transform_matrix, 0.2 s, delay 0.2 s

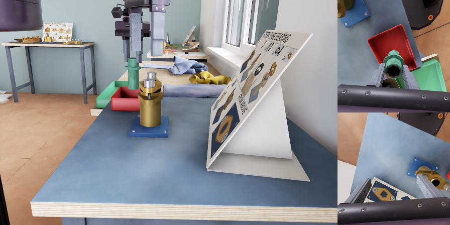R 436 -163 231, 0 0 -100, -42 91 0, 100. L 368 221 161, 0 0 -100, -87 49 0, 37. Base. Camera 474 -697 273, 2 95 -31, 100 -1 2
right matrix: -0.906 -0.423 -0.003 0.436 -0.423 0.906 0.000 -0.163 0.003 0.001 -1.000 0.231; gripper: 0.100
left matrix: -0.493 -0.870 -0.003 0.368 -0.870 0.493 -0.003 0.221 0.004 0.002 -1.000 0.161; gripper: 0.037
base: 0.000 0.000 0.000

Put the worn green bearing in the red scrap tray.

right matrix: -0.906 -0.423 -0.003 0.436 -0.423 0.906 -0.001 -0.163 0.003 0.000 -1.000 0.231
left matrix: -0.493 -0.870 -0.002 0.368 -0.870 0.493 -0.003 0.221 0.004 0.000 -1.000 0.153; gripper: 0.027
